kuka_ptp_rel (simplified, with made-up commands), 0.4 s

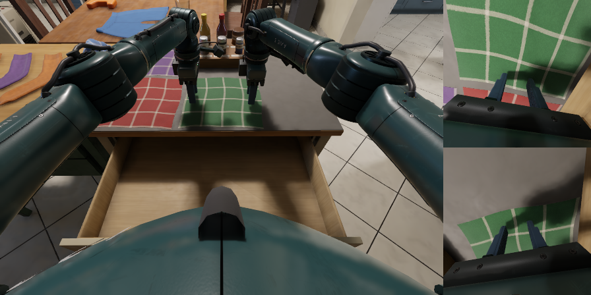R joints 83 -1 -82 25 -100 87 -63, 636 -94 772, 0 0 -100, -100 2 0, 42. L joints 83 -6 -75 16 73 -87 -71, 641 92 772, 0 0 -100, -100 2 0, 42. Torso joints 261. Base. Head 0 52. Camera 105 0 1182, 62 0 -79, 0 -100 0

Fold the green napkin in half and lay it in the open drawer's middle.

R: PTP_REL {A1 -0.29, A2 -0.44, A3 -0.07, A4 -0.86, A5 -0.07, A6 -0.40, A7 -0.39}
L: PTP_REL {A1 -0.17, A2 -0.49, A3 0.05, A4 -1.15, A5 -0.09, A6 0.45, A7 -0.61}
